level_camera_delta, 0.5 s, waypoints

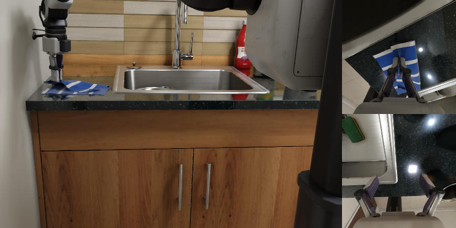R 348 211 1321, 0 100 0, 99 0 11, 96. L -370 256 1205, -6 100 7, 37 -4 93, 2. Camera 469, 1 30 95, 100 -3 0

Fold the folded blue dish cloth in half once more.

R500499499500500500500 L518512454494465492498
